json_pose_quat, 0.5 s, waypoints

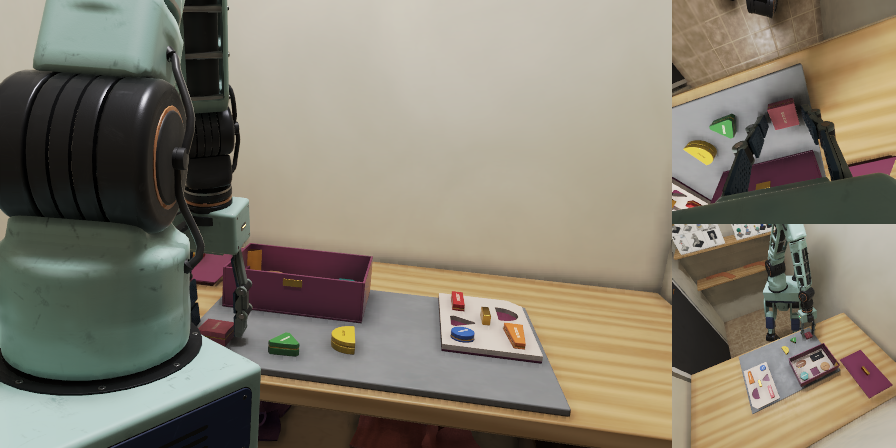R 338 247 48, 18 10 -98, -50 87 0, 60. Camera -179 -395 397, 75 62 -24, 65 -76 7
{"arm": {"position": [0.338, 0.247, 0.048], "rotation": [0.101, -0.255, 0.961, 0.026], "gripper": 0.060}}

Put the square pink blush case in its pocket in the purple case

{"arm": {"gripper": 0.032}}
